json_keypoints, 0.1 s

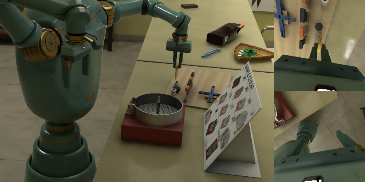R 279 -337 310, 0 0 -100, 0 -100 0, 110. L 400 386 127, 0 0 -100, -99 -14 0, 13. Base. Camera 958 -1521 897, -33 84 -42, 92 39 5
{"right": {"points": [279.5, -337.1, 430.0, 279.3, -272.1, 310.0, 279.4, -402.1, 309.9]}, "left": {"points": [400.0, 386.3, 246.8, 384.0, 383.4, 126.8, 416.9, 388.1, 126.9]}, "base": [0.0, 0.0, 0.000]}

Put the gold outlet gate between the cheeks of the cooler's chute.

{"right": {"points": [279.6, -337.7, 429.7, 279.4, -272.6, 309.8, 279.5, -402.6, 309.7]}, "left": {"points": [404.6, 346.6, 266.4, 394.5, 345.5, 146.4, 414.4, 348.5, 146.4]}, "base": [0.0, -0.1, 0.000]}
